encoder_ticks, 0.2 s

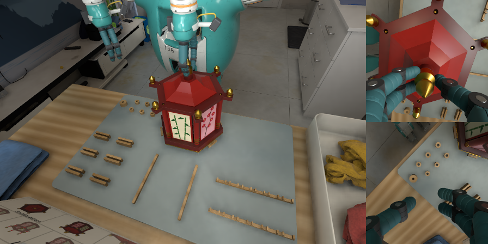R joints 107 76 -70 134 110 -88 33, 327 -168 1048, 3 2 -100, 65 76 3, 30, tips 0 -24 145, 12 23 146, -12 23 147. L joints 114 62 -77 122 -69 87 92, 359 104 1051, 0 0 -100, 99 13 0, 18, tips 0 17 146, 12 -17 146, -12 -18 147. Torso joints 464. Base. Camera 796 265 1340, -62 -27 -74, -33 94 -7
3269,2910,1257,3571,3300,1051,2424,30,0,-24,145,12,23,146,-12,23,147,3351,2748,1173,3431,1258,3035,3092,18,0,17,146,12,-17,146,-12,-18,147,464,0,0,2048

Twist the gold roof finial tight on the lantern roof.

3270,2909,1257,3571,3300,1050,2424,30,0,-23,145,12,23,146,-12,24,147,3342,2746,1182,3432,1254,3040,3021,3,0,3,141,12,-8,143,-12,-6,143,464,0,0,2048
